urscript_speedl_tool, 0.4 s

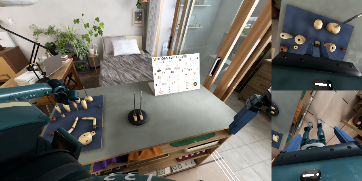R 268 207 99, 0 100 0, 85 0 -52, 110. L -403 487 490, -11 90 42, 97 0 25, 19. Base. Head 31 38. Camera 570, 0 62 78, 100 0 0

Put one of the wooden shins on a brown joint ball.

speedl(in_tool([0.000, 0.000, 0.000, 0.00, 0.00, 0.00]), a=5) # right
rq_move(0) # right
speedl(in_tool([0.044, 0.088, -0.186, 0.00, 0.00, -0.01]), a=5) # left
rq_move(224) # left
set_base([0.000, 0.000, 0.000])
set_head([0.00, 0.00])
